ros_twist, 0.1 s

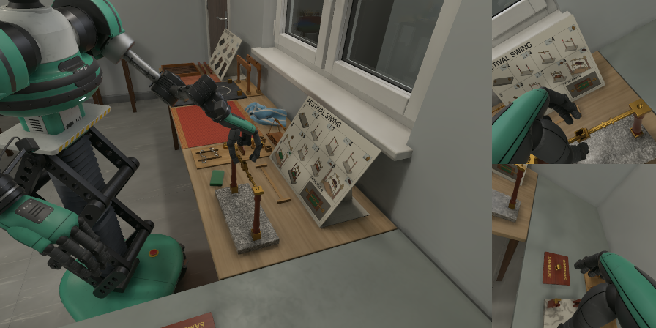R 291 -403 258, 0 0 -100, 100 0 0, 96, tips 15 -12 123, 21 106 124, 4 106 125, -13 107 122, -28 104 102. L 542 -9 233, 6 -20 -98, -88 -48 4, 36, tips 15 -21 124, 24 -72 125, 6 -72 125, -9 -39 65, -21 -39 59. Base. Camera 643 -688 697, -12 81 -58, 99 15 1

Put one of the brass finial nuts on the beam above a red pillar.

right_twist: {linear: {x: 0.000, y: 0.000, z: 0.000}, angular: {x: 0.00, y: 0.00, z: 0.00}}
right_gripper: {position: 0.096}
right_thumb: {thumb_x: 0.000, thumb_y: 0.000, thumb_z: 0.000}
right_index: {index_x: 0.000, index_y: 0.000, index_z: 0.000}
right_middle: {middle_x: 0.000, middle_y: 0.000, middle_z: 0.000}
right_ring: {ring_x: 0.000, ring_y: 0.000, ring_z: 0.000}
right_little: {little_x: 0.000, little_y: 0.000, little_z: 0.000}
left_twist: {linear: {x: -0.001, y: -0.006, z: 0.007}, angular: {x: 0.00, y: 0.00, z: 0.00}}
left_gripper: {position: 0.036}
left_thumb: {thumb_x: 0.000, thumb_y: 0.000, thumb_z: 0.000}
left_index: {index_x: 0.000, index_y: 0.000, index_z: 0.000}
left_middle: {middle_x: 0.000, middle_y: 0.000, middle_z: 0.000}
left_ring: {ring_x: 0.000, ring_y: 0.000, ring_z: 0.000}
left_little: {little_x: 0.000, little_y: 0.000, little_z: 0.000}
cmd_vel: {linear: {x: 0.000, y: 0.000}, angular: {z: 0.00}}
